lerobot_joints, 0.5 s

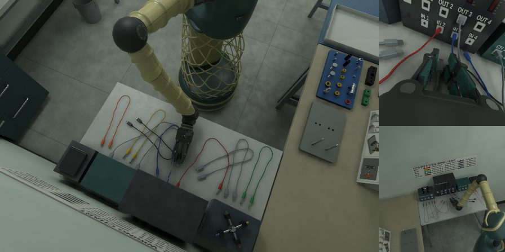R joints 126 42 7 117 12 70 149, 764 -530 30, 78 -53 -34, -57 -82 0, 24. Torso joints 630. Base. Camera 983 -580 1175, -30 13 -95, 34 94 2
{"j1.pos": 126.1, "j2.pos": 42.4, "j3.pos": 6.9, "j4.pos": 116.5, "j5.pos": 11.8, "j6.pos": 70.1, "j7.pos": 148.7, "grip.pos": 21, "t1.pos": 629.8, "forward.pos": 0.0, "left.pos": 0.0, "turn_left.pos": 0.0}

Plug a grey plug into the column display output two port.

{"j1.pos": 126.6, "j2.pos": 42.5, "j3.pos": 6.8, "j4.pos": 116.7, "j5.pos": 12.0, "j6.pos": 69.9, "j7.pos": 148.5, "grip.pos": 7, "t1.pos": 629.9, "forward.pos": 0.0, "left.pos": 0.0, "turn_left.pos": 0.0}
